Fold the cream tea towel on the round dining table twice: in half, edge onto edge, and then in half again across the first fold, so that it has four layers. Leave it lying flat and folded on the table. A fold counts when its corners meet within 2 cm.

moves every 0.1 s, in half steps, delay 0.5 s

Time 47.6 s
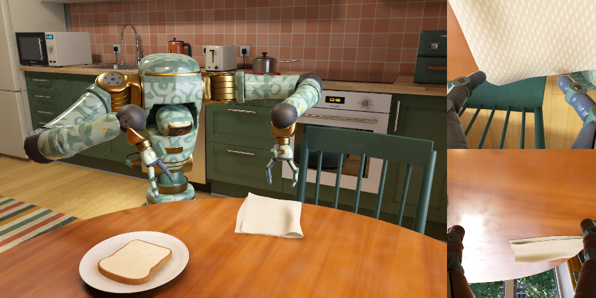C517 R463584453541591491520500598083t500450596i500550597e385565470 L535591477498598478418511556053t500533596i500469597e561537543

L496498514480528495500i500497500
L494500513479526492500
L494502513479524488500
L492504512476522484500
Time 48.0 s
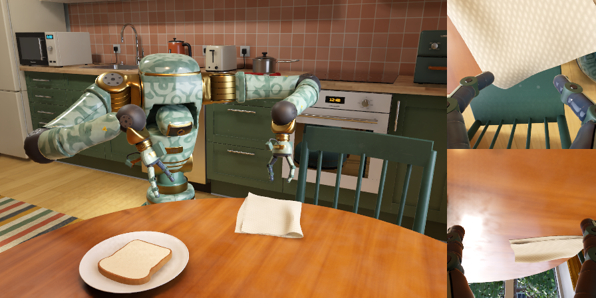C517 R463584453541591491520500598083t500450596i500550597e385565470 L534589480494594465433522571044t500530596i500475596e561539552

L492506512477520483500
L492508512477520483500
L493510510477520483500
L493512510475520482500
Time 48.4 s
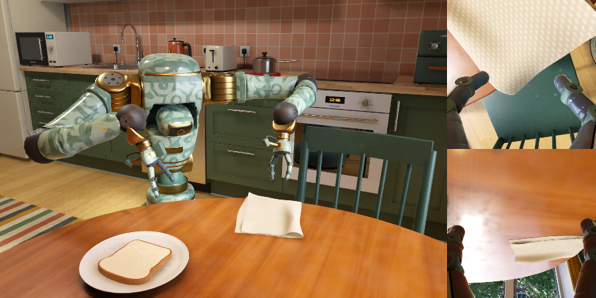C517 R463584453541591491520500598083t500450596i500550597e385565470 L534589482488588454450535579049t500531597i500470597e561540560

L490514511476520480500
L490516511476520480500
L491518509477520483500
L491518509477520483500
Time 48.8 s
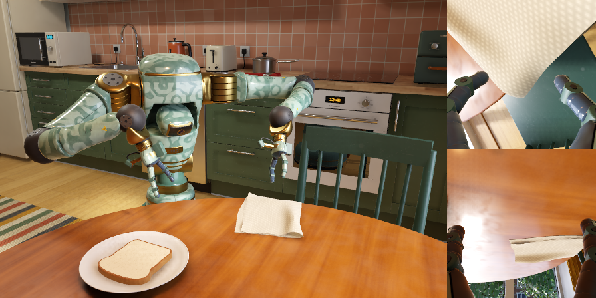C517 R463584453541591491520500598083t500450596i500550597e385565470 L533590484490580441468553578050t500531597i500470597e560541567

L489520508475520482500
L489520508479520483500
L493512506487512490500
hold
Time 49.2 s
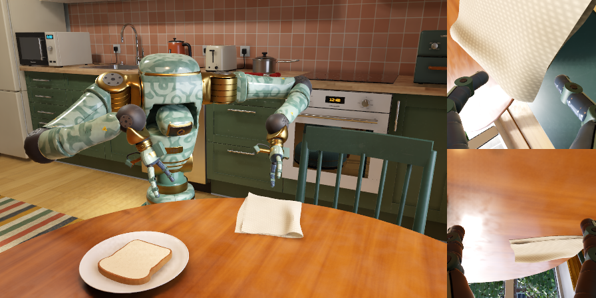C517 R463584453541591491520500598083t500450596i500550597e385565470 L532593486491570429488570571050t500531597i500470597e559542571

hold
L496504500
L491522496
L485540489
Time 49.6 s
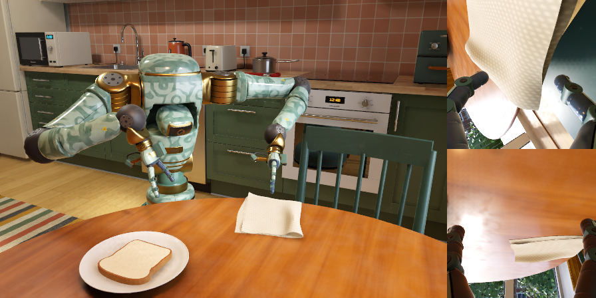C517 R463584453541591491520500598083t500450596i500550597e385565470 L530597487488559420507581558050t500531597i500470597e558543573

L486536478
L489522468
L491508467
L493500472t500495500i500505500
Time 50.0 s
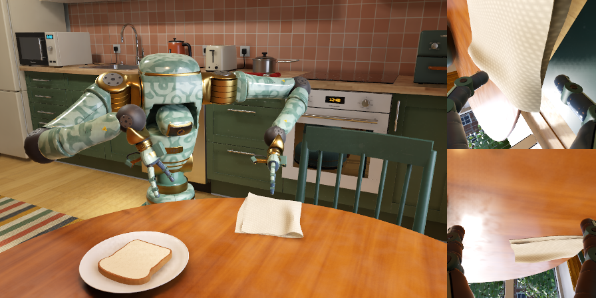C517 R463584453541591491520500598083t500450596i500550597e385565470 L530598487488557419509582557050t500531597i500470597e558543573

L496494485
L496492498i500505500
L497492505t500495500i500505500
L499492506t500495500i500505500
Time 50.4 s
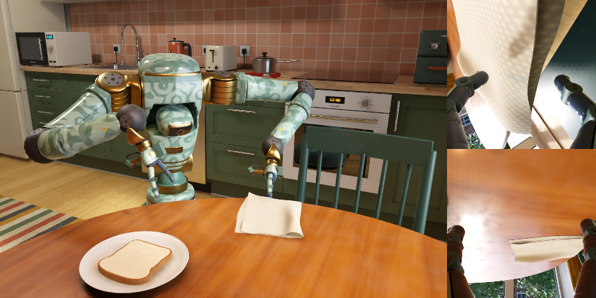C517 R463584453541591491520500598083t500450596i500550597e385565470 L528605482488557419509582557050t500531597i500470597e560546563

L498490504t500495500i500505500
L497490505t500495500i500505500
L497490505t500495500i500505500
L497492505t500495500i500505500
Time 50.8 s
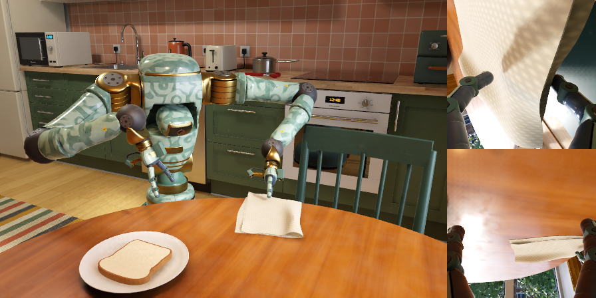C517 R463584453541591491520500598083t500450596i500550597e385565470 L527605479488557419509582557041t500526597i500474597e561546559

L498492504t500495500i500505500
L497492505t500495500i500505500
L497496505t500494500i500505500
L499500506t500494500i500505500
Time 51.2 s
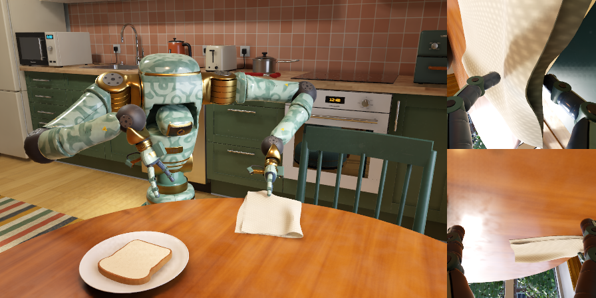C517 R463584453541591491520500598083t500450596i500550597e385565470 L527603479488557419509582557030t500521597i500480597e561545561

L500504504t500494500i500505500
L497504505t500494500i500505500
L497504505t500494500i500505500
L497504505t500494500i500505500
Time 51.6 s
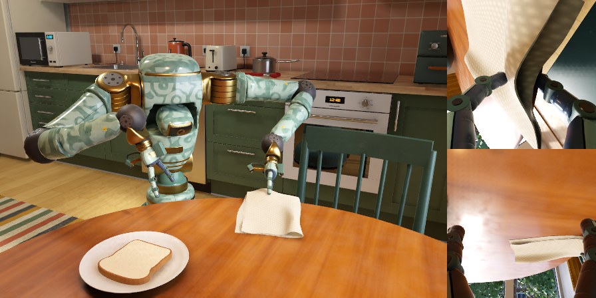C517 R463584453541591491520500598083t500450596i500550597e385565470 L527601480488557419509582557018t500514597i500485597e561545562

L498504504t500494500i500505500
L498504504t500493499i500507499
Li500508499
Lt500490495i500513494
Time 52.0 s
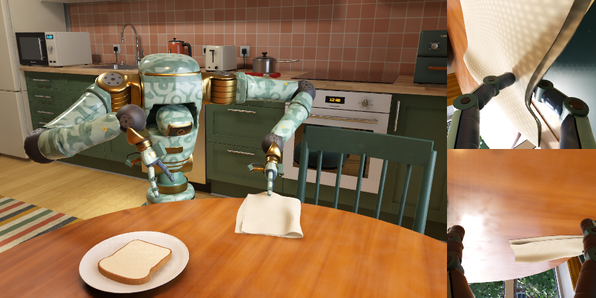C517 R463584453541591491520500598083t500450596i500550597e385565470 L528602481488557419509582557005t500507597i500491597e561545563

Lt500478486i500530480
Lt500470474i500539462
Lt500468470i500540456
Li500540457
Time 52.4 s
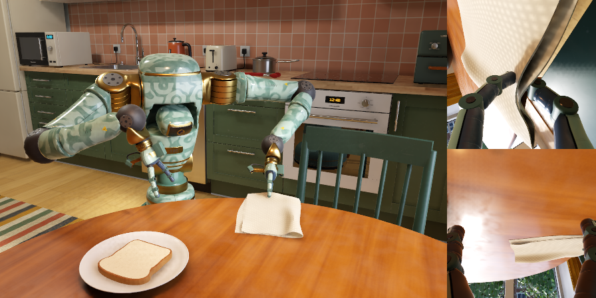C517 R463584453541591491520500598083t500450596i500550597e385565470 L528603482488557419509582557001t500504598i500491598e560545563

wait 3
L497480496508500497500
L496460489517500497500
L495452482523500498500
L493454477529500496500
L490456471531500495500
L489462466536500495500
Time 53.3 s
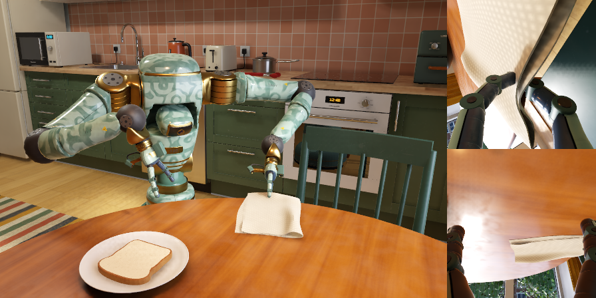C517 R463584453541591491520500598083t500450596i500550597e385565470 L528603482488558419509582557000t500502598i500492598e560545563

L489470464537500496500
L489476464536500495500
L490480464537500493500
L490484464537500493500
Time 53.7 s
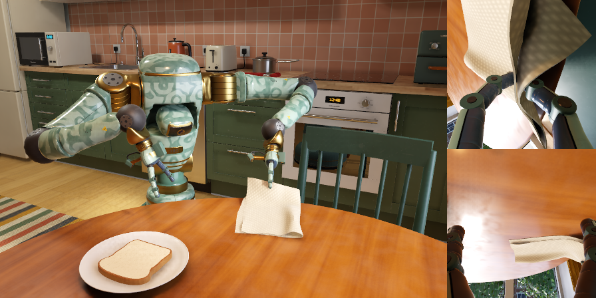C517 R463584453541591491520500598083t500450596i500550597e385565470 L528593477490572431511570571000t500502598i500492598e561542560

L490488464537498496500
L490490464536498495500
L491494467536500495500
L491500467536500495500
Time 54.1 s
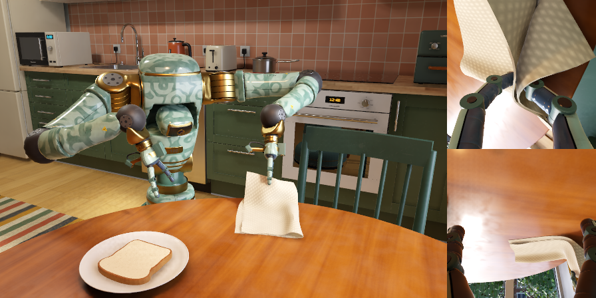C517 R463584453541591491520500598083t500450596i500550597e385565470 L526588470493588452514548586000t500502598i500492598e561535545

L491504467537500493500
L491508467537500493500
L491510467536500495500
L491514467536500495500i500539458
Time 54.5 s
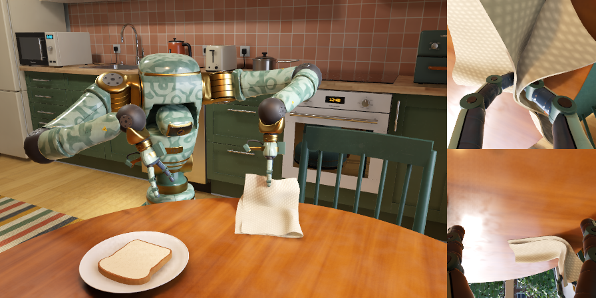C517 R463584453541591491520500598083t500450596i500550597e385565470 L525585462497597477515523596000t500502598i500492598e556529528

L492520470534500494500
L493524472529500494500
L494516484518498495500
hold
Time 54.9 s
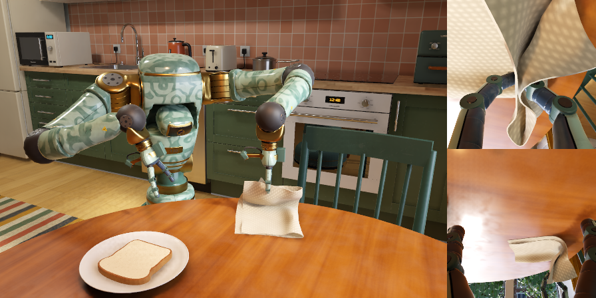C517 R463584453541591491520500598083t500450596i500550597e385565470 L524587455501600505516495599000t500503598i500492598e547528512

L497500505500500500500
hold
hold
hold
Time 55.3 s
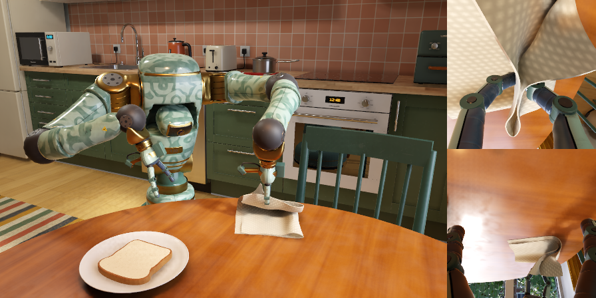C517 R463584453541591491520500598083t500450596i500550597e385565470 L523591448505596528515472595000t500503598i500493597e534533499

hold
L497506492505500498500
L495512482510500498500
L493516481512500499500
L494518484510500498500
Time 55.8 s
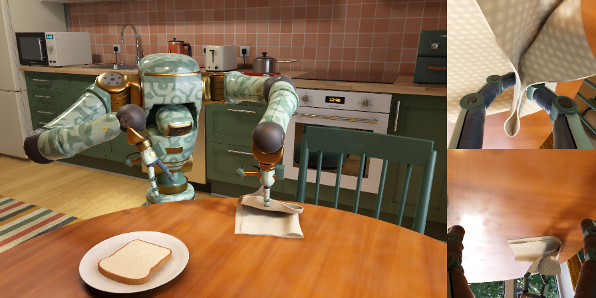C517 R463584453541591491520500598083t500450596i500550597e385565470 L522592448505596529515471595000t500503598i500493597e532534497

L495520487508500497500
L494516495508500497500e416554471
L491508505
hold
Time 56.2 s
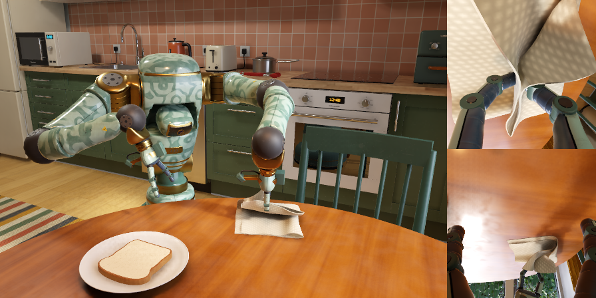C517 R463584453541591491520500598083t500450596i500550597e385565470 L522593445505594533514466593000t500503598i500493597e528537494

L498496513500500500500
hold
hold
hold
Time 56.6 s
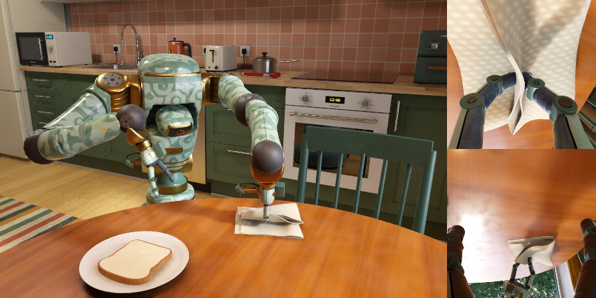C517 R463584453541591491520500598083t500450596i500550597e385565470 L522598441506592539514460591000t500503598i500493597e513545488

hold
hold
hold
L491498509493506497500
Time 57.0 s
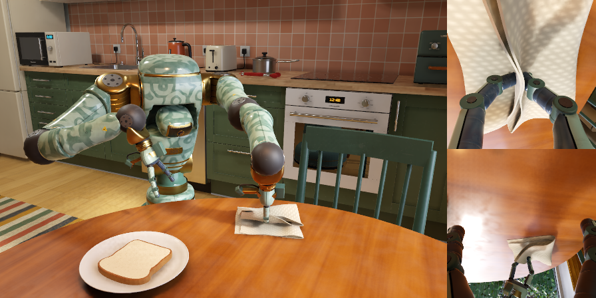C517 R463584453541591491520500598083t500450596i500550597e385565470 L522598441506592540514460590000t500503598i500493597e509547487

L488498506486510493500
L488498503484512492500
L487500500484514492500
L486500498486514493500
L488498497486512493500
L492500498491508496500e493496497
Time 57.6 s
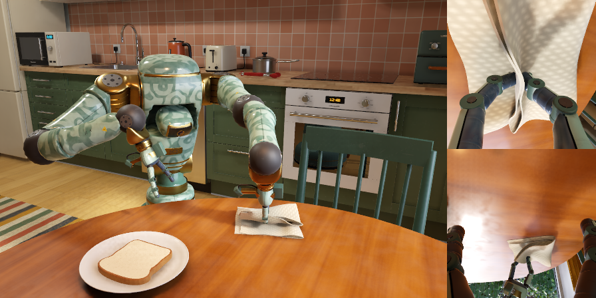C517 R463584453541591491520500598083t500450596i500550597e385565470 L521598441509593536516463591000t500503598i500493597e512546488

hold
hold
hold
hold
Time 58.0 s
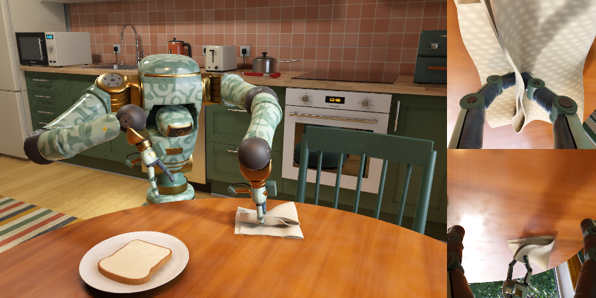C517 R463584453541591491520500598083t500450596i500550597e385565470 L519598439517596524523472593000t500503598i500493597e520540490

hold
L498498508
hold
hold
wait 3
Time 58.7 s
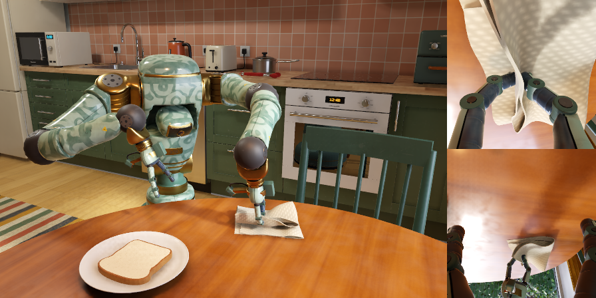C517 R463584453541591491520500598083t500450596i500550597e385565470 L519598438518596521525474593000t500503598i500493597e520538490

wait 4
L504498506505496504500
L507500508506490510500
L509502509509488513500
L509500509509488513500t500469471i500539459
L505498509505492509500t500477481i500532473
Lt500496494i500512493
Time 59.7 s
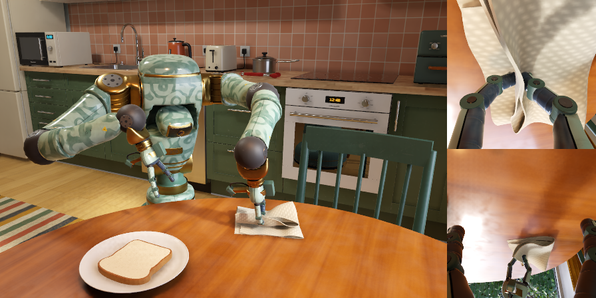C517 R463584453541591491520500598083t500450596i500550597e385565470 L519598439518596521525474593000t500503598i500493597e521538491

Lt500512498i500492499
Lt500514499i500488500
Lt500514500i500486501
Lt500506500i500493500
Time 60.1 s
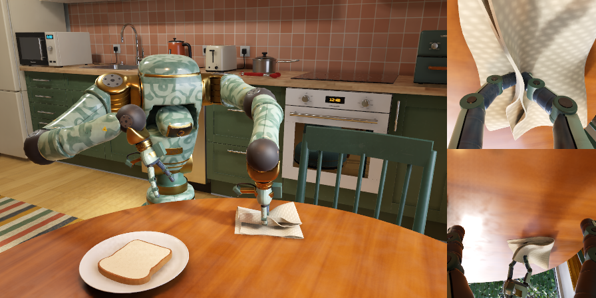C517 R463584453541591491520500598083t500450596i500550597e385565470 L521598439508596528520471593000t500503598i500493597e518542490

Lt500501500i500498500
hold
L495498506
L496496505
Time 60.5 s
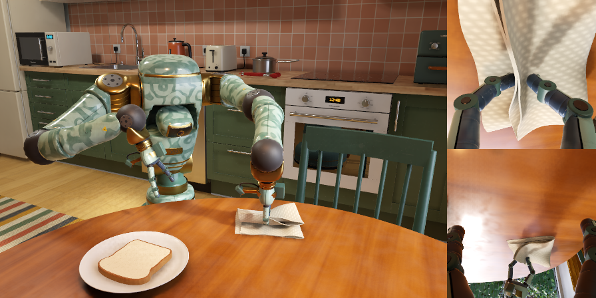C517 R463584453541591491520500598083t500450596i500550597e385565470 L522598439506596529519471594012t500512596i500489596e518542490

L495496502495494502500
L494496499488490503500
L494496493486492502500
L493496486484498501500
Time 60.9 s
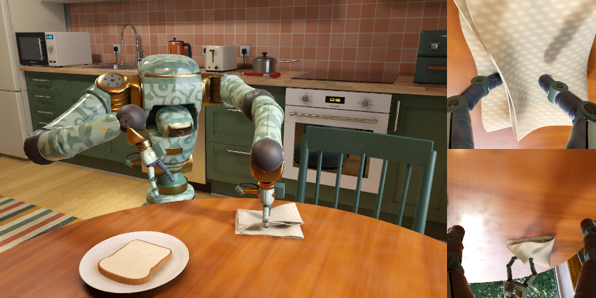C517 R463584453541591491520500598083t500450596i500550597e385565470 L522598439506596529519471594025t500518596i500482597e518542490

L492496480481500502500
L493494481479500503500
L493484486479500503500
L495472491481500502500
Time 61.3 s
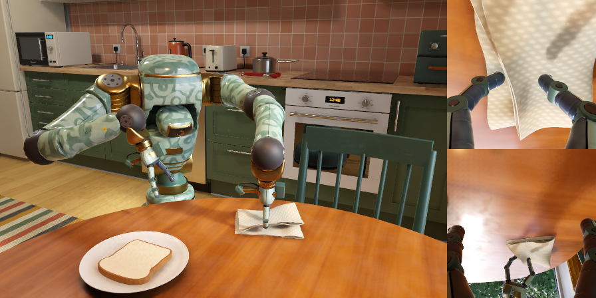C517 R463584453541591491520500598083t500450596i500550597e385565470 L521598437504597524515476596025t500518596i500482597e519542490

L500462500486500502500
L506458512488500501500
L516460527
L528464540e540472528
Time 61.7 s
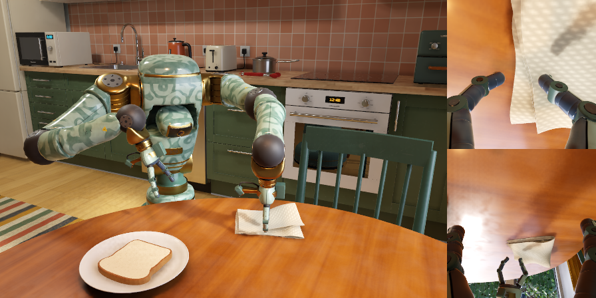C517 R463584453541591491520500598083t500450596i500550597e385565470 L520597431502599510515490598025t500518596i500482597e520541490

L538472551
L542482560
L544492565
L542498564
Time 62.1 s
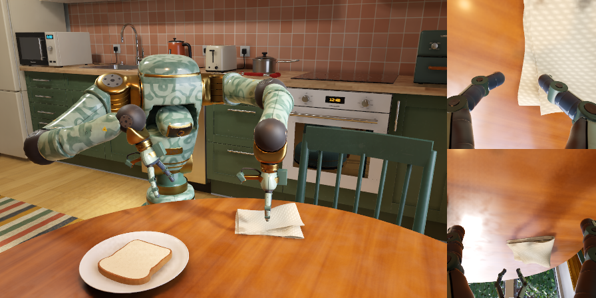C517 R463584453541591491520500598083t500450596i500550597e385565470 L522590431500600500515500599025t500518596i500482597e526536493

L541502564
L534502558
L520500536
L507500514
